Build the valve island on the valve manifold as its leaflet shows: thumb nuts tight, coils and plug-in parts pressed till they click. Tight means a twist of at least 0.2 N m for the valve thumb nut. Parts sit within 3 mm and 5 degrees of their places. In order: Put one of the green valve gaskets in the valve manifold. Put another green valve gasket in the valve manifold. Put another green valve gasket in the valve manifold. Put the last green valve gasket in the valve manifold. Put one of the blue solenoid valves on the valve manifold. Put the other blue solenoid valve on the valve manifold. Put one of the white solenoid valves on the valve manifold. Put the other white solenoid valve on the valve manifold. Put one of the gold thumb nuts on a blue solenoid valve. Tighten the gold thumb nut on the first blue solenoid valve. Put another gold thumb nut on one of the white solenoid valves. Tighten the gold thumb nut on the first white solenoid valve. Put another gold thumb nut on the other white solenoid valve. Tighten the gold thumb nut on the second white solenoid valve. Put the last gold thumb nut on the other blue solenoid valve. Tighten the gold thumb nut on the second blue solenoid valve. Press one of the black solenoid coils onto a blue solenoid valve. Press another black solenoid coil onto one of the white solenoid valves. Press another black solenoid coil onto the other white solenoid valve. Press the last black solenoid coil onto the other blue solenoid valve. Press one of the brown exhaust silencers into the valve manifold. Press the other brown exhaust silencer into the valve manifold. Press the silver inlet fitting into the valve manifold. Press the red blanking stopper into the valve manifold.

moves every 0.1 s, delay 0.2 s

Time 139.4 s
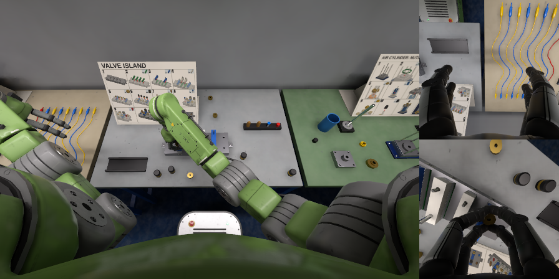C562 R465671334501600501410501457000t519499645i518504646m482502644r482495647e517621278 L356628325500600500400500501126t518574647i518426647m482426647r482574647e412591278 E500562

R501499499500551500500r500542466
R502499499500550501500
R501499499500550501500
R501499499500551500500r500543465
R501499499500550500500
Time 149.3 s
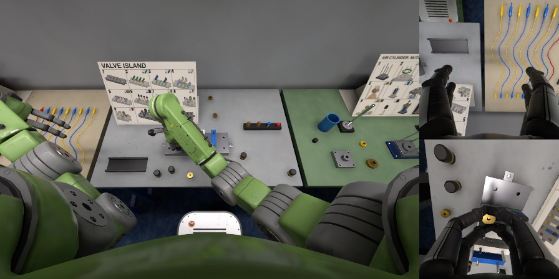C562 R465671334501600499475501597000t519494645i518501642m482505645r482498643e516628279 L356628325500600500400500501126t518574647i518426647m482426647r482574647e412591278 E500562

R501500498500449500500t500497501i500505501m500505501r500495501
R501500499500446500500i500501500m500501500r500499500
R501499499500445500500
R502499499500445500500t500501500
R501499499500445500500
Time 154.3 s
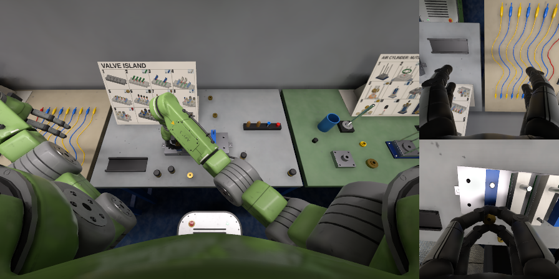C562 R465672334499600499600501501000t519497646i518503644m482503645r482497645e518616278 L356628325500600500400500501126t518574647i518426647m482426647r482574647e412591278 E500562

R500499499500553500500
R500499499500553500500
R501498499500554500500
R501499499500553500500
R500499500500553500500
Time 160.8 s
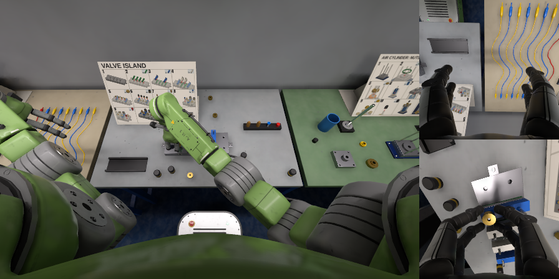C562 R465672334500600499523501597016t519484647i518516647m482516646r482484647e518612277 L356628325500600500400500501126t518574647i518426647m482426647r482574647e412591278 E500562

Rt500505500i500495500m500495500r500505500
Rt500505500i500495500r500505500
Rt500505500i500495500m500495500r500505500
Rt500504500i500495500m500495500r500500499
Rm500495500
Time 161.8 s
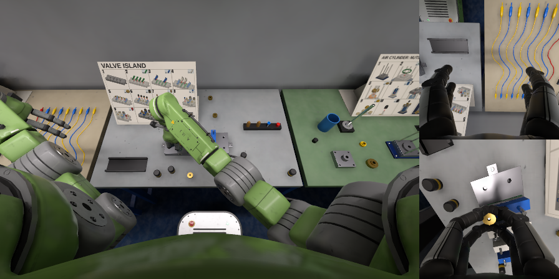C562 R465672334500600499528501596000t519495647i518506647m482506646r482495646e518612277 L356628325500600500400500501126t518574647i518426647m482426647r482574647e412591278 E500562

R501498499500545500500
R501499499500551500500t500525484i500464475m500466477r500534477
R501499499500553500500t500527482i500461471m500463473r500537473
R501498499500553500500t500529480i500458467m500460469r500540469
R501498499501553500500r500539469
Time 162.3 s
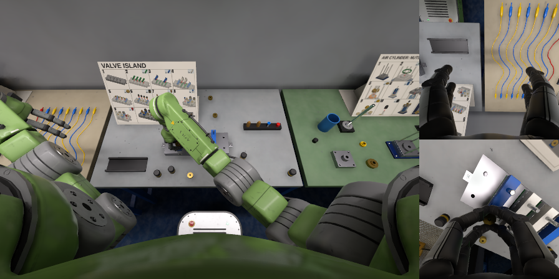C562 R465672334499600498587501549000t519496646i518506647m482506646r482496645e518615277 L356628325500600500400500501126t518574647i518426647m482426647r482574647e412591278 E500562

R501499499501553500500
R501499499500553500500
R501499499500554500500
R501498499500553500500
R501498499500553500500
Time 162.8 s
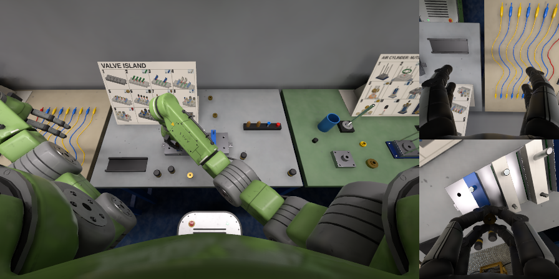C562 R465672334499600500588501452000t519496646i518505646m482506646r482496645e518619278 L356628325500600500400500501126t518574647i518426647m482426647r482574647e412591278 E500562

R501499499500553500500
R501499498500553500500
R501498498500553500500
R501499499500553500500
R501499499500553500500
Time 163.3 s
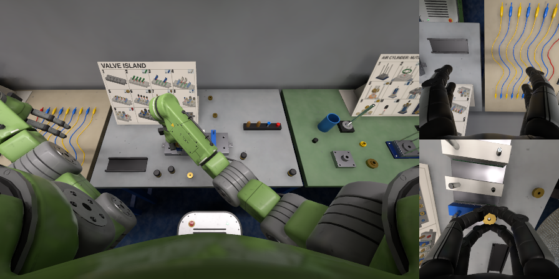C562 R465672333499600501506501400000t519496646i518505646m482504645r482498645e517622278 L356628325500600500400500501126t518574647i518426647m482426647r482574647e412591278 E500562

R501498499500554500500
R501498499500554500500
R501499499500553500500
R501499499500553500500r500536471
R501499499500553501500
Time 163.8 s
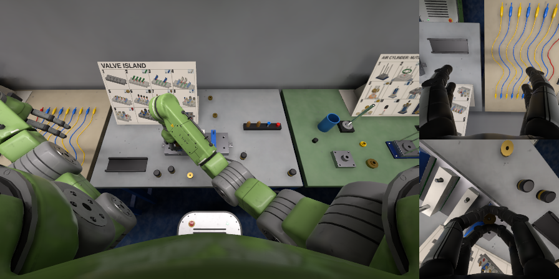C562 R465672334501600501418501442000t519496646i518505646m482505646r482499644e517625279 L356628325500600500400500501126t518574647i518426647m482426647r482574647e412591278 E500562

R501499499500553501500
R501498499500553500500m500460468
R501499499500553500500
R500499499500553500500
R501498499500553500500
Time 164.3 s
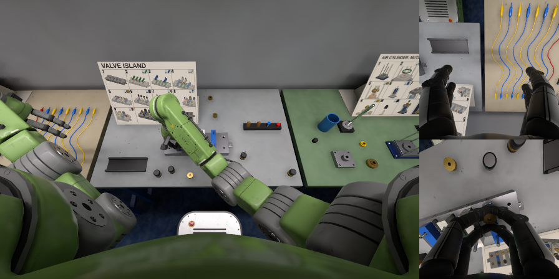C562 R465672334501600500407501538000t519496646i518505646m482505646r482499644e517627279 L356628325500600500400500501126t518574647i518426647m482426647r482574647e412591278 E500562

R501498499500550500500
R500499499500543500500
R501499499500530500500
R501498499500514500500
Rt499527482i500461471m500461471r500533476
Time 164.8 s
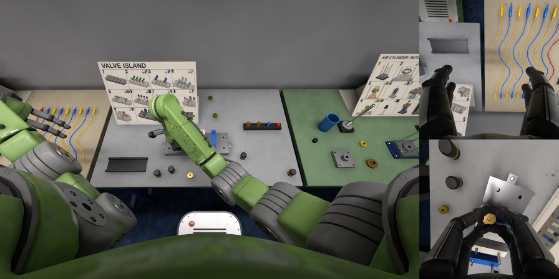C562 R465672334502600499472502596000t519496646i518505646m482507647r482499644e516629279 L356628325500600500400500501126t518574647i518426647m482426647r482574647e412591278 E500562

Rt499522487i500468479m500467478r500526483
Rm500468479
R501498499501499501500t499519489i500472482m500471481r500522486
R501498499501498501500t500507495i500486492m500484491r500508495
R500497499501495500500t500493499i500504498m500502497r500491501
R500496499501489500500t500488500i500511500m500508499r500484503
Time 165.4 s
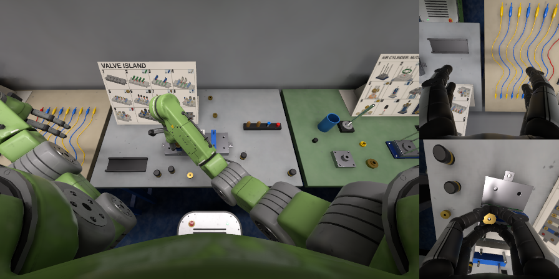C562 R465672334501600499477501597000t519496646i518506647m482508647r482499644e516629279 L356628325500600500400500501126t518574647i518426647m482426647r482574647e412591278 E500562

R501496498500477500500r500486503
R501499498500460500500r500489502
R501500499500449500500r500495501
R502500499500446500500r500499500
R501499499500445500500
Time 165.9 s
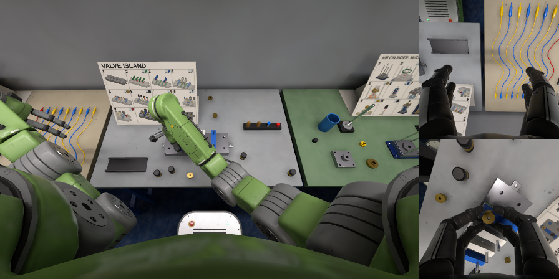C562 R465671334501600501435500576016t519484646i518516646m482516646r482483646e516628279 L356628325500600500400500501126t518574647i518426647m482426647r482574647e412591278 E500562

R501499499501445499500
R501499499501445499500
R501499499500445500500
R501499499500446500500
R501499499500446500500
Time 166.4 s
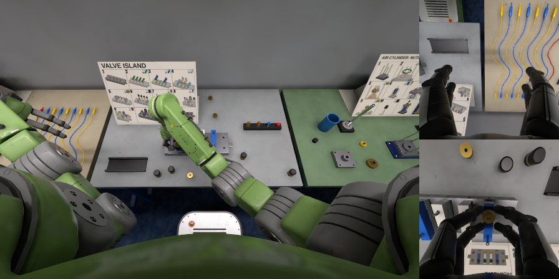C562 R465671334500600502402501483017t519483646i518516646m482516646r482483646e517627279 L356628325500600500400500501126t518574647i518426647m482426647r482574647e412591278 E500562

R501500499500445499500
R501499499501445500500
R501499498501445500500
R502499499501445500500
R501499499500446500500
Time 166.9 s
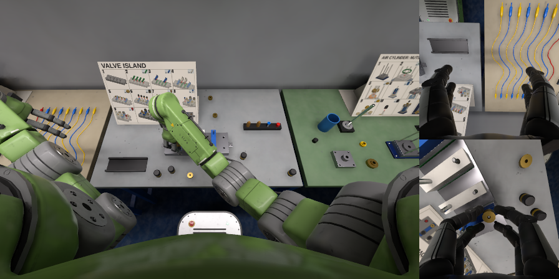C562 R465671334499600502465501406017t519483646i518516646m482516646r482483646e517624278 L356628325500600500400500501126t518574647i518426647m482426647r482574647e412591278 E500562

R501499499500446499500
R501499499501445499500
R501499499501445500500
R501499499500446500500
R502499499500446500500
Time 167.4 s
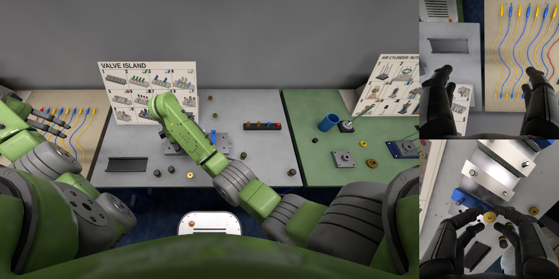C562 R465671334499600501563502423017t519483646i518516646m482516646r482483646e517621278 L356628325500600500400500501126t518574647i518426647m482426647r482574647e412591278 E500562

R502500499500445500500
R501500499501445500500
R501499499501445500500
R501499498500445500500
R501499499500446500500
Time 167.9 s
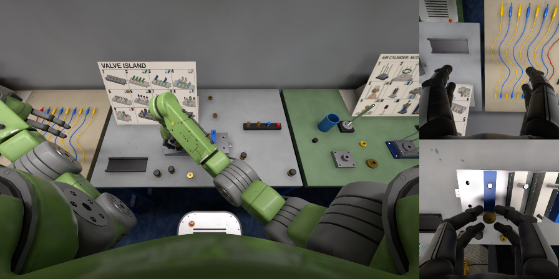C562 R465671334499600500599501515017t519483646i518516646m482516646r482483646e518618278 L356628325500600500400500501126t518574647i518426647m482426647r482574647e412591278 E500562

R501500500501446500500
R501502499500449500500
R501502498500456500500
R501501499500470500500
R501500499501487500500
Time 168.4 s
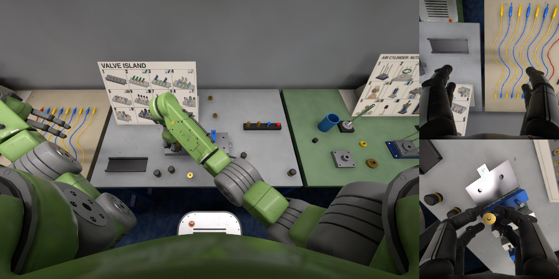C562 R465671334500600499541501591017t519483646i518516646m482516646r482483646e518614277 L356628325500600500400500501126t518574647i518426647m482426647r482574647e412591278 E500562

Re499491501
R501499499500500500500e499492501
Re499495501
hold
Rt500504500i500495500m500496500r500504500
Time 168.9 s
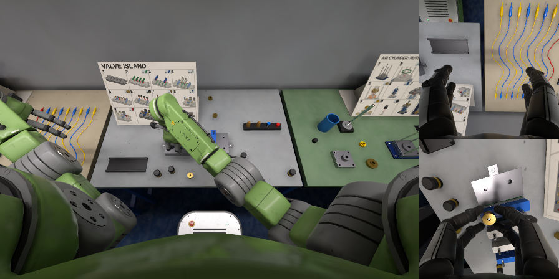C562 R465672334500600499523501597017t519483646i518516646m482516646r482483646e518613277 L356628325500600500400500501126t518574647i518426647m482426647r482574647e412592278 E500562

hold
Rt500504500i500495500m500496500r500504500
Rt500504500i500495500m500496500r500505500
Rt500504500i500495500m500496500
Rt500504500i500495500m500496500r500505500
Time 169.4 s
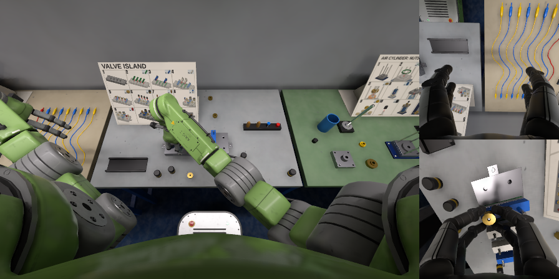C562 R465672334500600499523500597008t519488646i518511647m482512646r482487646e518612277 L356628325500600500400500501126t518574647i518426647m482426647r482574647e412592278 E500562

Rt500504500i500495500m500495500r500505500
Rt500504501m500495500r500500499
R501499499500502500500t499500500i500498499m500499499r500502499
R501499499500504500500t499508496i500486493m500487494r500514494
R501499499499512500500t500518490i500473484m500475485r500528486
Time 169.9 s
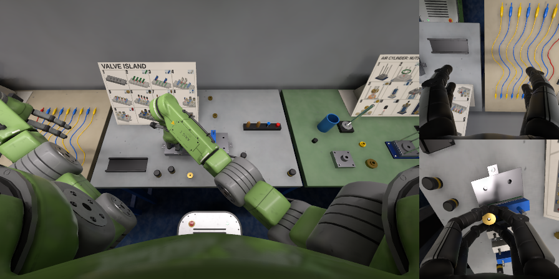C562 R465672334500600499524500597000t519493647i518507647m482508647r482491647e518612277 L356628325500600500400500501126t518574647i518426647m482426647r482574647e412592278 E500562

R501499499499523501500t500523487i500467479m500469481r500532481
R501499499500534501500
R501499499500545500500
R501499499500551500500t500523486i500467477m500468479r500531479
R501499499500553500500t500526483i500464473m500465475r500535475
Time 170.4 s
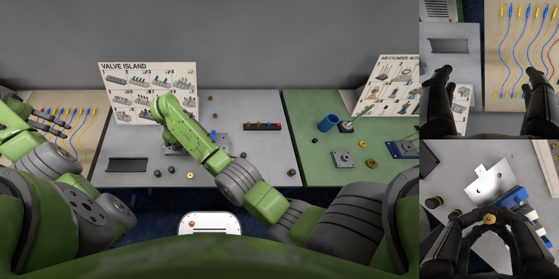C562 R465672334499600498562502579000t519494646i518504646m482505645r482495645e518614277 L356628325500600500400500501126t518574647i518426647m482426647r482574647e412592278 E500562

R501499499500553500500t500528481i500461469m500462471r500538471
R501499499500553500500t500529480i500459467m500461469r500539469
R501499499500553500500
R501499499500553500500
R501499499500554500500
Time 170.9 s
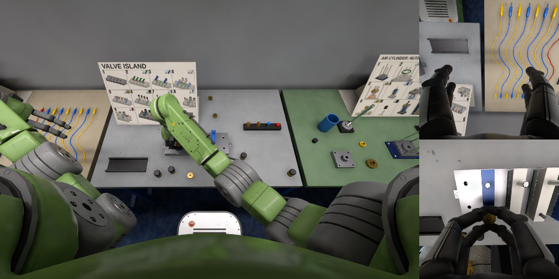C562 R465672334498600499600502490000t519495646i518504646m482505645r482496645e518618277 L356628325500600500400500501126t518574647i518426647m482426647r482574647e412592278 E500562

R501499499499553500500
R501499499499553500500
R501499499500553500500
R501499499500553500500
R501499499500553500500
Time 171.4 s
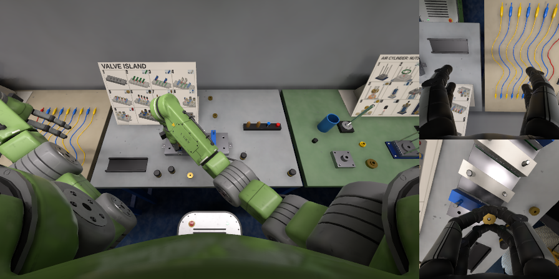C562 R465673334498600500545501411000t519495645i518504646m482505645r482496645e518621278 L356628325500600500400500501126t518574647i518426647m482426647r482574647e412592278 E500562

R501499499500554500500
R501499499500554500500
R501499499500553500500
R501498499500553501500
R501498499500553501500
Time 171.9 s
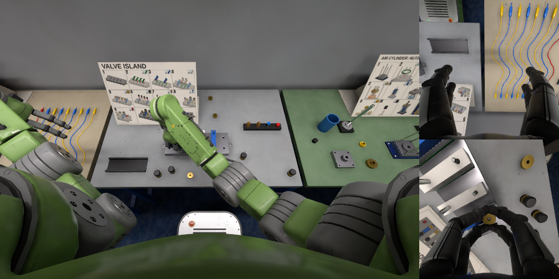C562 R465673334500600502448501415000t519495645i518504646m482505645r482496645e517624278 L356628325500600500400500501126t518574647i518426647m482426647r482574647e412592278 E500562

R501499499499553500500
R501499499499553500500
R501498499500553500500
R501498499500554500500t500524485i500465475m500466477r500533477
R501499499500554500500t500521488i500469480m500470482r500529482
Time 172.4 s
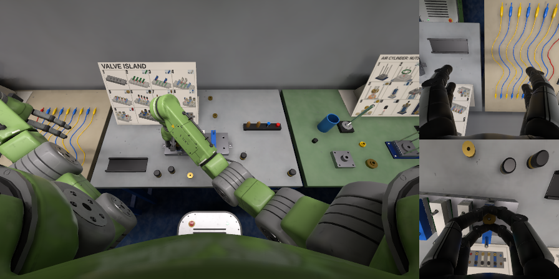C562 R465673334501600501400501498000t519495646i518504646m482505645r482496645e517627279 L356628325500600500400500501126t518574647i518426647m482426647r482574647e412592278 E500562

R502499499500553501500t499522487i500467477m500468479r500531479
R502499498500553501500t499520488i500471480m500471481r500527482
R502500498500550500500t499522487i500469479m500468479r500529481
R501500499500543500500t499525484i500465474m500465474r500532476
R501499499500530500500t499524485i500467476m500466476r500529479
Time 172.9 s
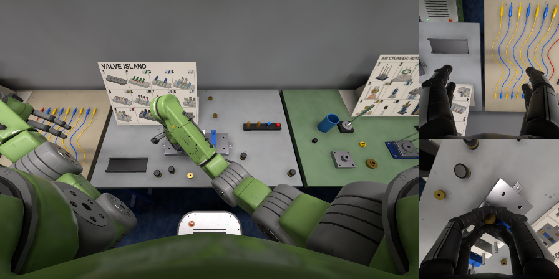C562 R465672334501600500445500584000t519496645i518502645m482505646r482499644e517629279 L356628325500600500400500501126t518574647i518426647m482426647r482574647e412592278 E500562

R501499499500513500500t500525484i500466475m500464474r500530478
R501499499500503500500t500528481i500463470m500461470r500533474
Rt500529480i500462469m500459468r500535473
Rr500534473
Rt499525483i500467474m500464473r500530477
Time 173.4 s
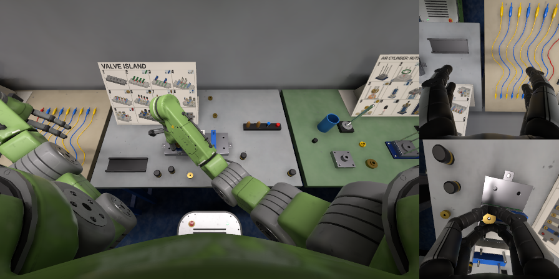C562 R465672334501600499478501598000t519495646i518501644m482506646r482500643e516629279 L356628325500600500400500501126t518574647i518426647m482426647r482574647e412592278 E500562

Rt499509493i500487490m500483488r500510492
R501500499500501500500t499489500i500514501m500508499r500485502
Rt499482501i500524503m500518501r500475504
R501496498500500501500i500526505r500476505
R502490498i500522503r500479504
R501487499500494500500i500508500m500505500r500493501
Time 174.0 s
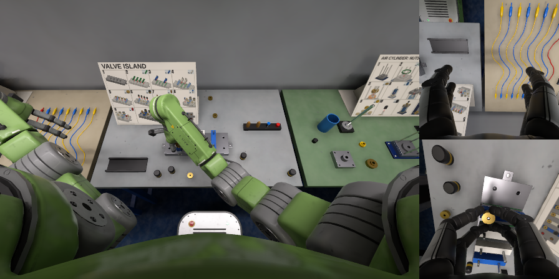C562 R465672334501600499478501598018t518480646i518514645m482517646r482486645e516629279 L356628325500600500400500501126t518574647i518426647m482426647r482574647e412592278 E500562

R501490500500484499500i500501500
R500494501500472500500r500501500
R499497503500461500500
R499499503500453500500
R499499503500450500500
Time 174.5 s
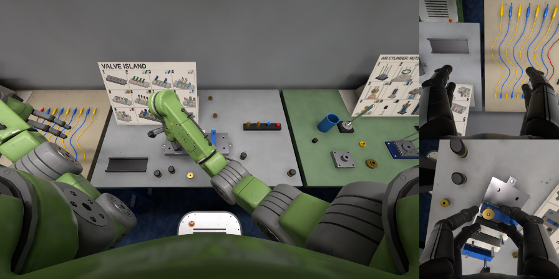C562 R465668334501600500449501586035t518475647i518525647m482524646r482475647e516627280 L356628325500600500400500501126t518574647i518426647m482426647r482574647e412592278 E500562

R499499503500450500500
R499499503500450500500
R499499503500452501500
R500499503501455501500
R500501501501463500500
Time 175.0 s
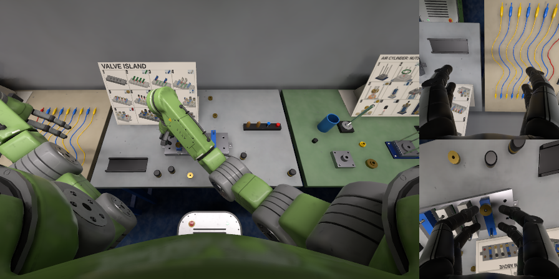C562 R464668336501600500400501510034t518475647i518525647m482525646r482475647e515624282 L356628325500600500400500501126t518574647i518426647m482426647r482574647e412592278 E500562

R501505500500474500500
R501508500500485500500
R501511500
R500509499
hold
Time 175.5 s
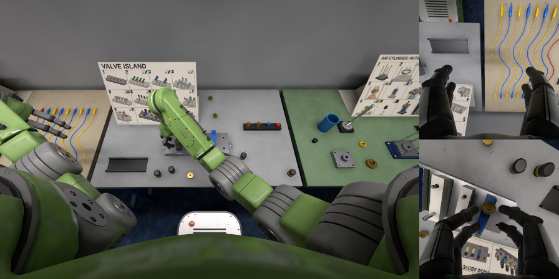C562 R463671338501600501409501459034t518475647i518525647m482525646r482475647e515623282 L356628325500600500400500501126t518574647i518426647m482426647r482574647e412592278 E500562

hold
hold
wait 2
Rt500506500i500495500m500496500r500505500
hold
Rt500506500i500495500m500496500r500505500
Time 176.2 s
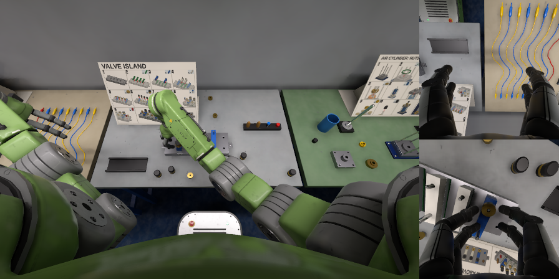C562 R463672338500600501409501459034t518475647i518525647m482524646r482475647e515624282 L356628325500600500400500501126t518574647i518426647m482426647r482574647e412592278 E500562

Rt500506500i500495500m500496500r500506500
Rt500500499i500495500m500496500r500505500
Rt500500499i500500499m500496500r500506500
Ri500500499m500496500r500506499
Rm500496501r500506500
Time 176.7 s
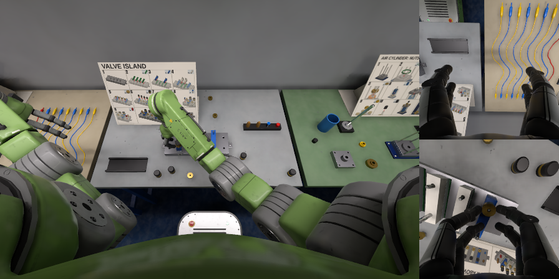C562 R463672338500600501409501459024t518480647i518520647m482518646r482484647e515624282 L356628325500600500400500501126t518574647i518426647m482426647r482574647e412592278 E500562

Rm500496500r500505500
Rm500495500r500505500
Rm500494500r500505500
Rm500495500r500505500
Rm500494500
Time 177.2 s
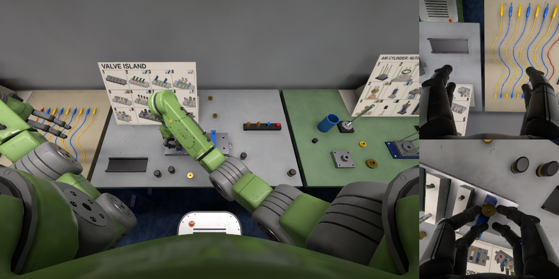C562 R463673338500600501409501459025t518480647i518520646m482512647r482492647e515624282 L356628325500600500400500501126t518574647i518426647m482426647r482574647e412592278 E500562

Ri500499500m500498499r500502499
Rt500513495i500482493m500482490r500517490
Rt500524489i500467484m500469479r500532479
hold
Rt500523490i500468484m500470481r500531480
Rt500523489i500468483m500469480r500531479
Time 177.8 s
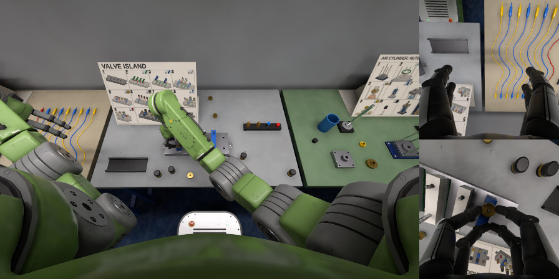C562 R463673338500600501409501460020t518482646i518518646m482506645r482496645e515624282 L356628325500600500400500501126t518574647i518426647m482426647r482574647e412592278 E500562

hold
R501498499500501500500
R502498500500506500500
R503499500500512500500
R504499500500515500500
R504498499500516500500t500523489i500467483m500468479r500531478
R503499499500515500500t500525488i500465481m500467477r500533476
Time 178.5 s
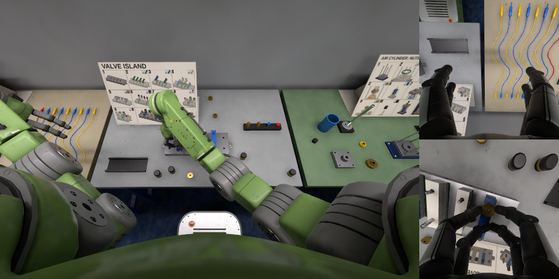C562 R464673338501600501404501471019t518483646i518518646m482506645r482497645e515624282 L356628325500600500400500501126t518574647i518426647m482426647r482574647e412591278 E500562

R503499499500515500500t501527485i500462477m500463473r500536472
R503499499500516500500t501530484i500459475m500461470r500539469
R503499499500516500500
R503498499500516500500
R503498499500516500500
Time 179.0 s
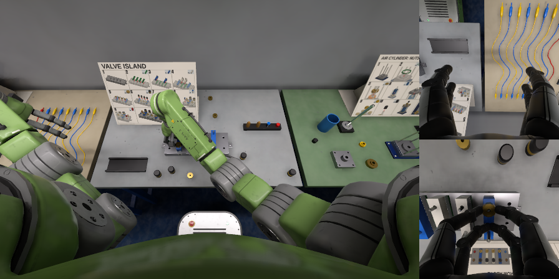C562 R465673338501600501400501500018t518483645i518517645m482506645r482497645e516625282 L356628325500600500400500501126t518574647i518426647m482426647r482574647e412592278 E500562

R504499499500516500500
R503499499500514501500
R502498499500509500500
hold
hold
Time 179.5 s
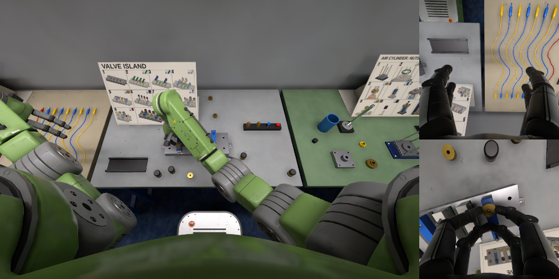C562 R466673338501600500403501525018t517483645i518517645m482506645r482497645e517626281 L356628325500600500400500501126t518574647i518426647m482426647r482574647e412592278 E500562

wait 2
Rt501516493i500477490m500478488r500522487
R501499499500502501500t500499500i500499500m500499500r500501500
Ri500501500m500501500r500499500
R502498499500500500500t500499500i500501500m500501500r500499500
R502492499t500499499i500501499m500501499r500499499
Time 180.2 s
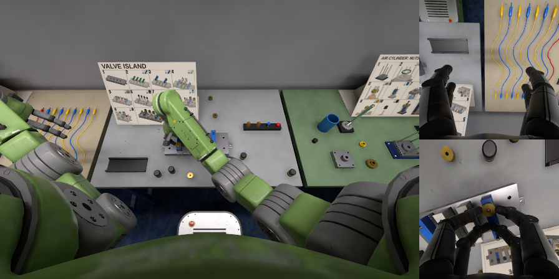C562 R466673338501600500404500528022t517481646i518518646m482508646r482495646e517626281 L356628325500600500400500501126t518574647i518426647m482426647r482574647e412592278 E500562

R502486499t500498499i500502499m500502499r500498499
R506482499500498500500t501493500i500508500m500512500r500488500
R513481499500495500500t501494501i500506501m500515501r500482501
R528483501500489500500t501497501i500503501
R542488502500483500500t500501501
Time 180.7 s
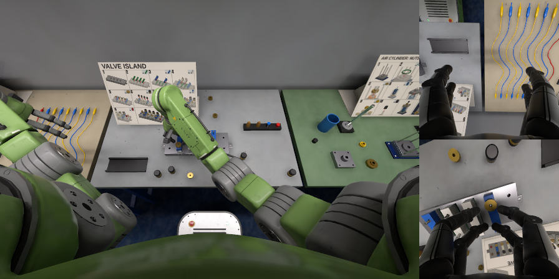C562 R468666338501600501403500525032t518476645i518524646m482515646r482488646e517625282 L356628325500600500400500501126t518574647i518426647m482426647r482574647e412592278 E500562

R551492503500478500500i500499500m500503500
R554494504500477499500t500501500
R548497504500480499500r500499500
R538499503500484499500
R525500501499489499500
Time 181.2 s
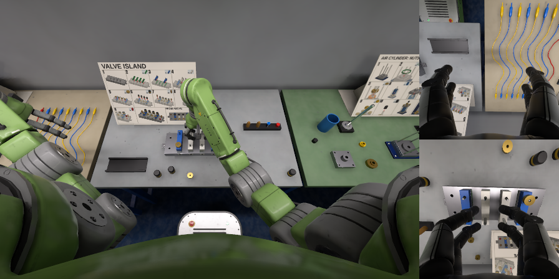C562 R491661340499600502400500491034t518476646i518525646m482525646r482476646e528624278 L356628325500600500400500501126t518574647i518426647m482426647r482574647e412591278 E500562

R515500500499493499500
R508500499500497499500
R503500499
hold
hold
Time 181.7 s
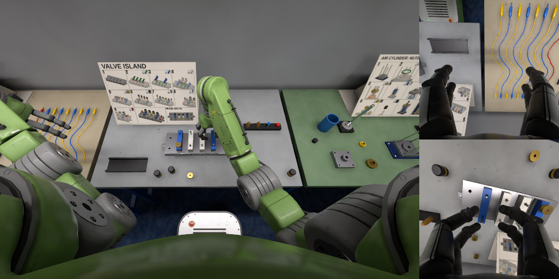C562 R501661341500600501403500476034t518476646i518525646m482525646r482475647e534623275 L356628325500600500400500501126t518574647i518426647m482426647r482574647e412592278 E500562

hold
B506506500
B516515500
B526525500
B534533500
B539538500
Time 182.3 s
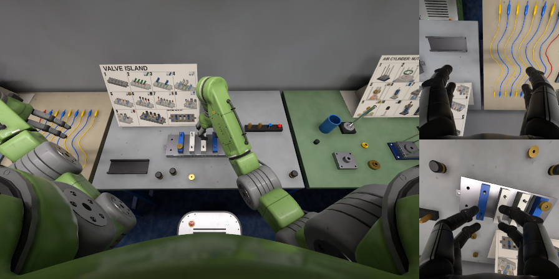C562 R500661342500600502403500476034t518476646i518525646m482525646r482475647e532623277 L355627326499600501400499501126t518574647i518426647m482426647r482574647e410592279 E500562

B541540500
B539538500
B534533500
B526525500
B516515500
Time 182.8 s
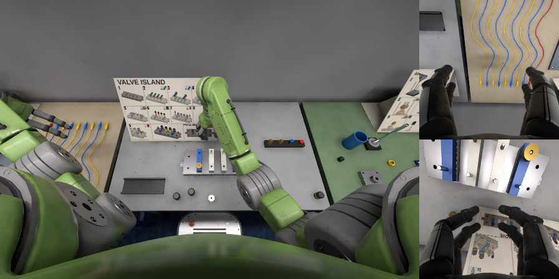C563 R502661340501600501403501476034t518476646i518525646m482525646r482475647e537623272 L356629324500600499400500501126t518574647i518426647m482426647r482574647e415591274 E500562

hold
hold
hold
hold
hold
